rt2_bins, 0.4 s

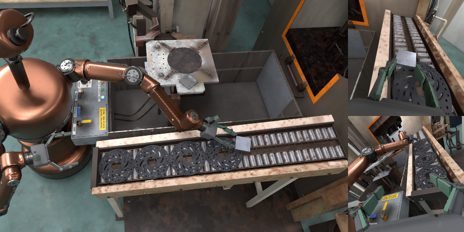R 506 -55 873, 47 84 -27, 81 -53 -26, 138. L 1082 484 855, 80 40 -45, 42 -90 -4, 62. Camera 1119 -221 2081, -25 44 -86, 79 60 8

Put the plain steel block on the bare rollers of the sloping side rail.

0 128 128 128 128 128 128 0 128 128 128 128 128 128 171
